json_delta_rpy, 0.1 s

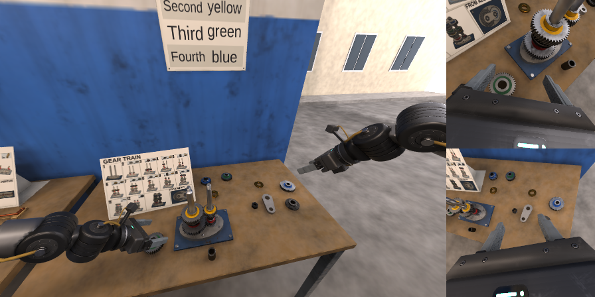R 511 -411 1115, 59 26 -76, 40 -91 0, 70. L 513 166 898, 45 -53 -72, -77 -64 0, 100. Base. Head -11 30. Camera 139 -18 1448, 85 -17 -50, -20 -98 0

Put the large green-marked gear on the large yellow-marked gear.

{"left": {"position": {"x": -1.0, "y": 15.1, "z": -10.3}}}
